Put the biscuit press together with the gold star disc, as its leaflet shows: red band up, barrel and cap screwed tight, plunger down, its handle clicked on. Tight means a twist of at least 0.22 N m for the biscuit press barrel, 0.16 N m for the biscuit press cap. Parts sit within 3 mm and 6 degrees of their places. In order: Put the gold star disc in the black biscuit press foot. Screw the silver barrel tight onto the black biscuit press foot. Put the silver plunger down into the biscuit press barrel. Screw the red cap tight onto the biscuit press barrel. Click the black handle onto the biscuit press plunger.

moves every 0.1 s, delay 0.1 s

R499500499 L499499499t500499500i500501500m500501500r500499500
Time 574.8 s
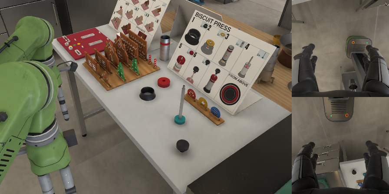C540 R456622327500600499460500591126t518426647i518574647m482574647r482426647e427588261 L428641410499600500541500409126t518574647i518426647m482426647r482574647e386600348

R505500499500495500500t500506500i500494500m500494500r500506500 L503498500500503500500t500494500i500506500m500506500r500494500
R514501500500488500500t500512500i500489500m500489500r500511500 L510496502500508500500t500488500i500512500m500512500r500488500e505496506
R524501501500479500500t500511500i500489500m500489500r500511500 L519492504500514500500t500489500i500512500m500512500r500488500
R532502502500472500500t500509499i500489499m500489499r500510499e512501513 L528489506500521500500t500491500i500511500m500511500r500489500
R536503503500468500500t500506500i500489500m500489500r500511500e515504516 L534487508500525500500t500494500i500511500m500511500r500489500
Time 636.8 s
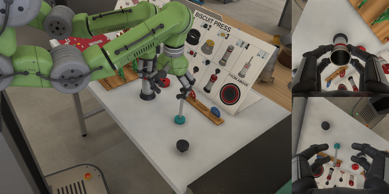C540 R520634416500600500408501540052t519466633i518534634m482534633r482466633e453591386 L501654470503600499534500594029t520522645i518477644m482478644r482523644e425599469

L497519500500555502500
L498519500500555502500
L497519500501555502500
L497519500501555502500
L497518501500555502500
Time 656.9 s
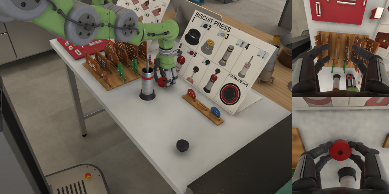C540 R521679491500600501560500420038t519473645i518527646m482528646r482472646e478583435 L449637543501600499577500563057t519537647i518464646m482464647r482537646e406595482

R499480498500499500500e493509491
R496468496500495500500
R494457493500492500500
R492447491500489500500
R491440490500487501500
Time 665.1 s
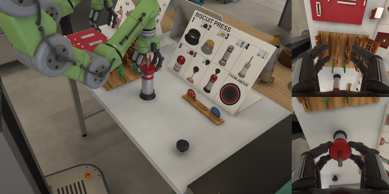C540 R502648471500600501590500543038t520473645i518527645m482528645r482472645e459608410 L449637543501600499577500563057t519537647i518464646m482464647r482537646e406595483

R499508498500503501500
hold
hold
R499503497499500500500t499514496i500479494m500479494r500521494
R499499497t500501500i500499500m500499500r500501500
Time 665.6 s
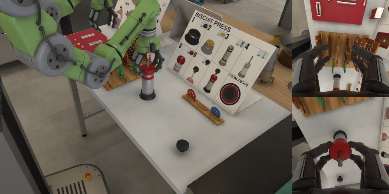C540 R502648471499600501591500541038t520473645i518527646m482528645r482472645e459608410 L449637543501600499577500563057t519537647i518464646m482464647r482537646e406595483

R499498498t500499500i500501500m500501500r500499500
Rt500499500i500501500m500501500r500499500
Rt500499500i500501500m500501500r500499500
R499499498500498500500t500498500i500502500m500502500r500498500
R499499498500487500500t499493500i500507500m500507500r500493500
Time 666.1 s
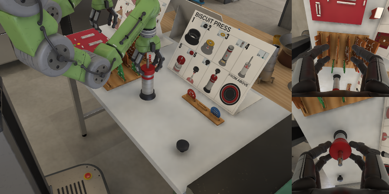C540 R502647471499600500591500541044t520471646i518530646m482531646r482469646e459608410 L449637543501600499577500563057t519537647i518464646m482464647r482537646e406595482

R499500499500473500500t499491500i500508500m500508500
R499500499500460500500t499494500i500507500m500505500
R500499499500451500500t499498501i500502501r500498501
R500499498500447500500
R500500498500447500500i500499500
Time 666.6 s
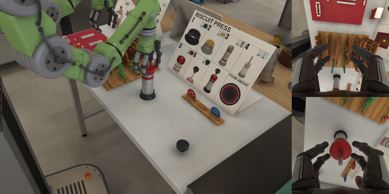C540 R502647471499600499537501593059t519463647i518538647m482537646r482462647e458606410 L449637543501600499577500563057t519537647i518464646m482464647r482537646e406595482

R500499499500447500500
R499500499500447500500
R499499499500446500500
R499499499500446500500
R500499499500447500500
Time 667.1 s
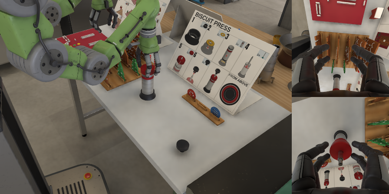C540 R501647470500600499449501586058t518463647i518537646m482537646r482463647e458604409 L449637543501600499577500563057t519537647i518464646m482464647r482537646e406595482

R500500499500447500500
R499500498500447500500
R499499499500447500500
R499499499500446500500
R500499499501446500500
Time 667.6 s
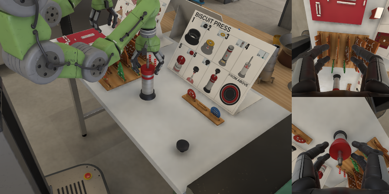C540 R501647470501600499400501492058t518463647i518537646m482537646r482463647e458600409 L449637543501600499577500563057t519537647i518464646m482464647r482537646e406595482

R499500498501447500500
R499499498500447499500
R499499499500447499500
R500500499500447500500
R500499499500447500500
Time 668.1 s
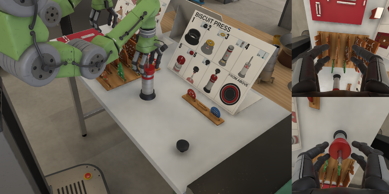C540 R502647469501600500444501417058t518463647i518537646m482537646r482463647e457598408 L449637543501600499577500563057t519537647i518464646m482464647r482537646e406595482

R499499499500448500500
R499500499500455500500
R499500499500466500500
R499499498500481500500
R499499498500494500500
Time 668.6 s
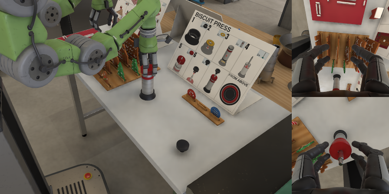C540 R502647470500600500521500402058t518463647i518537646m482537646r482463647e457595408 L449637543501600499577500563057t519537647i518464646m482464647r482537646e406595482

hold
hold
Rt500506500i500495501m500495501r500506500
Rt500511500i500489501m500489501r500511500
Rt500511500i500488500m500488500r500512500
Rt500508498i500489498m500489498r500511498
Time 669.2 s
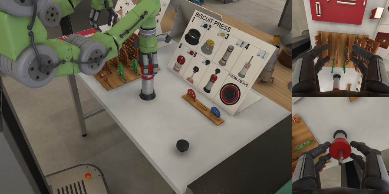C540 R502647470500600500523500403046t518469647i518532647m482531647r482469647e457594408 L449637543501600499577500563057t519537647i518464646m482464647r482537646e406595482

Rt500517494i500475491m500476492r500524492
Rt500528488i500461482m500463483r500537483
Ri500461482m500463483r500537483
Rt499528489i500460482m500463484r500537483
R500500499
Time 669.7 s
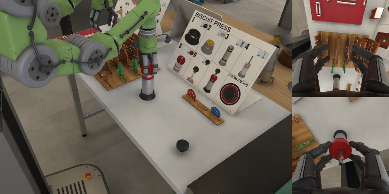C540 R502648470500600500523500403042t519472646i518529646m482527645r482473646e457594408 L449637543501600499577500563057t519537647i518464646m482464647r482537646e406595482

R500504499t499528489
R500507498
R500509498
R500510498500507500500
R500509498500519500500
R500509498500533501500m500463483r500537483
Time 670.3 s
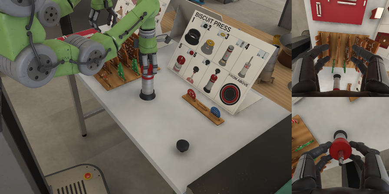C540 R502648470502600501515501401042t519472646i518529646m482527645r482474645e457595408 L448637543501600499577500563057t519537647i518464646m482464647r482537646e406595483

R501509498500545501500
R500509497500551501500
R500509497500553501500
R499509496500553501500
R499508496500553501500
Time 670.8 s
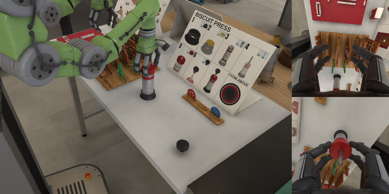C540 R502648470502600501442502419042t519472646i518529646m482527645r482473645e457598408 L449637543501600499577500563057t519537647i518464646m482464647r482537646e406595483

R499508496500553501500
R499508496500553501500
R499508496500554501500
R499508496500554501500
R498509496500553501500
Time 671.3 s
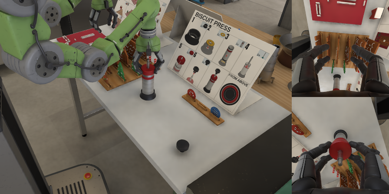C540 R502648470501600500400501504042t519472646i518529646m482527645r482473645e458602409 L449637543501600499577500563057t519537647i518464646m482464647r482537646e406595483

R498509496500553501500
R498509496500553501500
R497508496500553501500
R497508497500553501500
R497508497500554501500
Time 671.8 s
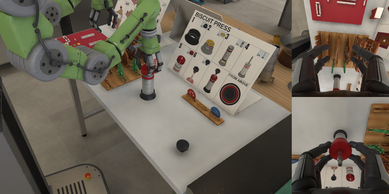C540 R502648471500600500457500590042t519472646i518529646m482527645r482473645e459605410 L449637543501600499577500563057t519537647i518464646m482464647r482537646e406595483

R497508497500553501500
R497508497500553500500
R497508498500553500500
R497508498500553501500
R497508498500554501500
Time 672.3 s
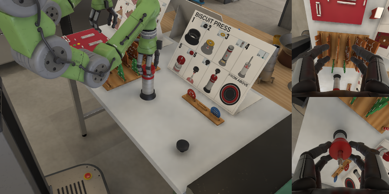C540 R502648471500600500544500590042t519471646i518529646m482527645r482473645e459607410 L449637543501600499577500563057t519537647i518464646m482464647r482537646e406595482

R497508498499553500500
R497508498499548500500
R497508499500540501500
R497508498500527501500
R498508498499512500500
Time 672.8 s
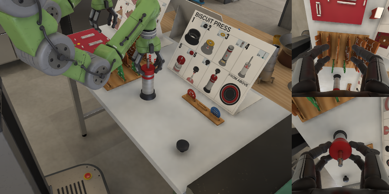C540 R502648471500600501598500521042t519472646i518529646m482527645r482474645e459609410 L449637543501600499577500563057t519537647i518464646m482464647r482537646e406595483

R498508499499504500500
hold
hold
R498502498t500515496i500478494m500480494r500520494
R498498498t500501500i500499500m500499500r500501500
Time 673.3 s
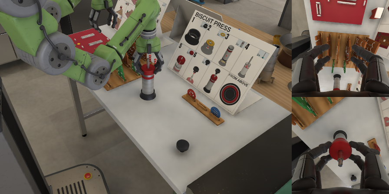C540 R502648470500600501599500510042t519472646i518529646m482527645r482474645e459609410 L449637543501600499577500563057t519537647i518464646m482464647r482537646e406595483

R499497499t500499500i500501500m500501500r500499500
Rt500498500m500501500r500499500
Rt500498500i500501500m500501500r500499500
R498498498500497500500t500498500i500501500m500501500r500499500
R499499498500486500500t499494500i500505500m500506500r500493500
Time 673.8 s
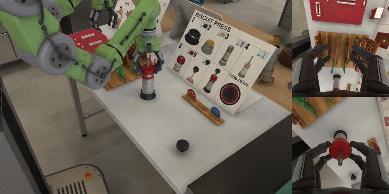C540 R502648471499600501599500510048t520469646i518532646m482530646r482471646e459609410 L449637543501600499577500563057t519537647i518464646m482464647r482537646e406595482

R499500498500474500500i500506500m500508500r500491500
R499500499500461500500i500506500m500506501r500494501
R500500500500452500500i500502500
R500500499500449500500
R499500498500448500500i500499500
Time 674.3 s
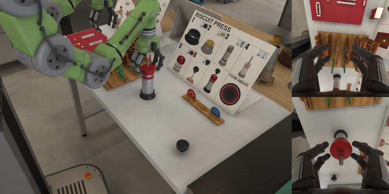C540 R502648471499600500572501569060t519463646i518538647m482537646r482463647e459608410 L449637543501600499577500563057t519537647i518464646m482464647r482537646e406595482

R500499498500447500500
R500499498500448500500i500499500
R499499499500448500500
R499500499500448500500
R499500499500448500500
